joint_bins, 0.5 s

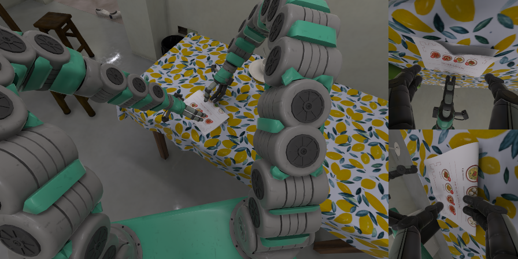R joints 5 17 8 19 16 25 41, 595 -193 71, -24 50 -83, 37 -74 -56, 36, tips 0 -27 145, 12 26 147, -12 26 146. L joints -22 10 25 33 -17 -1 -146, 549 -97 83, 29 -63 -72, 87 49 -7, 121, tips 0 70 146, 12 -68 147, -12 -68 147. Camera 19 -13 731, 54 -10 -84, -18 -98 0

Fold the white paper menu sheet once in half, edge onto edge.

128 129 128 128 128 127 126 72 128 128 128 128 128 128 128 128 128 115 138 138 125 112 123 123 244 128 128 128 128 128 128 128 128 128
